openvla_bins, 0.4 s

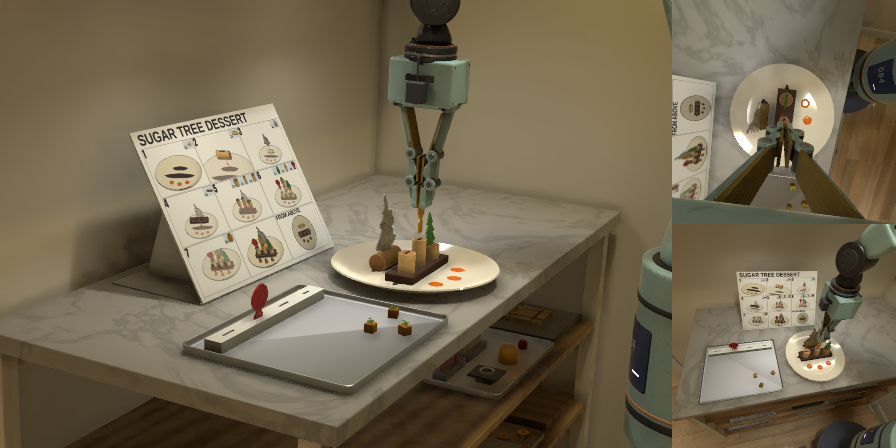R 151 -51 1965, -4 96 26, 88 16 -45, 1. Base. Camera 608, 4 -96 -26

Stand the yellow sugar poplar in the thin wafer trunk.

129 129 129 128 128 128 0 128 128 128
